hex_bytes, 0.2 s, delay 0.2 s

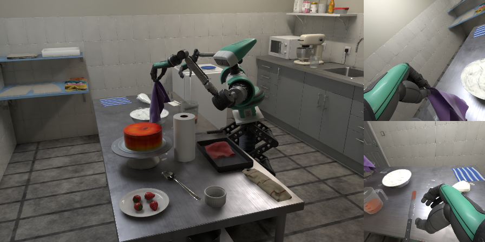R 30 508 2462, 11 74 -66, -99 0 -16, 40, tips 15 19 124, 21 75 125, 4 75 125, -12 74 122, -27 76 110. L -152 391 1794, -33 94 9, 90 34 -26, 0, tips 15 -39 125, 21 -52 126, 4 -46 125, -13 -47 121, -28 -49 109. Base. Camera 1594, 0 34 94, 100 1 0

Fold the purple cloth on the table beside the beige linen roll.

82E7F67D180080080094B8008008008008008008008008008008008008008008008007FE7C3800800800FFF800800800800800800800800800800800800800800800800800800
